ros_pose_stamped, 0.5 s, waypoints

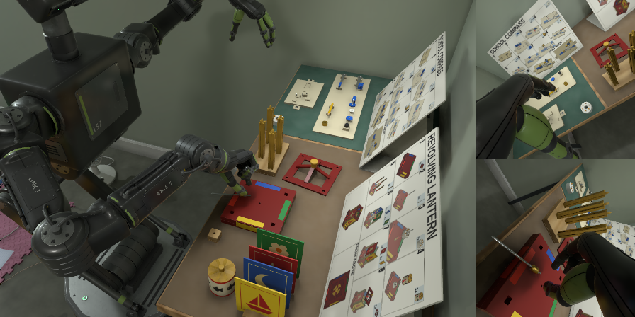R 485 0 851, 47 5 -88, -10 100 0, 11, tips 15 28 124, 15 65 125, 6 43 75, -10 40 66, -22 39 59. L 350 384 1057, 0 0 -100, -100 0 0, 96, tips 15 12 123, 21 -106 124, 4 -106 125, -13 -107 122, -28 -104 102. Base. Camera 747 -643 1540, -30 70 -65, 92 38 -2
right_pose: {position: {x: 0.4855, y: 0.0002, z: 0.8511}, orientation: {x: -0.048, y: 0.969, z: 0.013, w: 0.242}}
right_gripper: {position: 0.0108}
right_thumb: {thumb_x: 0.0148, thumb_y: 0.0284, thumb_z: 0.1241}
right_index: {index_x: 0.0154, index_y: 0.0653, index_z: 0.1251}
right_middle: {middle_x: 0.0062, middle_y: 0.0433, middle_z: 0.0748}
right_ring: {ring_x: -0.0097, ring_y: 0.0402, ring_z: 0.0658}
right_little: {little_x: -0.0216, little_y: 0.0387, little_z: 0.0592}
left_pose: {position: {x: 0.3504, y: 0.3836, z: 1.0573}, orientation: {x: 0.707, y: -0.707, z: 0.000, w: 0.001}}
left_gripper: {position: 0.0960}
left_thumb: {thumb_x: 0.0150, thumb_y: 0.0120, thumb_z: 0.1231}
left_index: {index_x: 0.0211, index_y: -0.1056, index_z: 0.1242}
left_middle: {middle_x: 0.0040, middle_y: -0.1062, middle_z: 0.1253}
left_ring: {ring_x: -0.0126, ring_y: -0.1069, ring_z: 0.1215}
left_little: {little_x: -0.0281, little_y: -0.1044, little_z: 0.1022}
base: {forward: 0.0000, left: 0.0000, turn_left: 0.000}

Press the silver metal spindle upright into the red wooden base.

right_pose: {position: {x: 0.4766, y: 0.0011, z: 0.8472}, orientation: {x: -0.055, y: 0.930, z: 0.022, w: 0.362}}
right_gripper: {position: 0.0107}
right_thumb: {thumb_x: 0.0150, thumb_y: 0.0291, thumb_z: 0.1241}
right_index: {index_x: 0.0152, index_y: 0.0654, index_z: 0.1251}
right_middle: {middle_x: 0.0061, middle_y: 0.0431, middle_z: 0.0747}
right_ring: {ring_x: -0.0098, ring_y: 0.0402, ring_z: 0.0660}
right_little: {little_x: -0.0214, little_y: 0.0387, little_z: 0.0592}
left_pose: {position: {x: 0.3506, y: 0.3837, z: 1.0572}, orientation: {x: 0.707, y: -0.707, z: 0.000, w: 0.001}}
base: {forward: 0.0001, left: 0.0001, turn_left: 0.000}
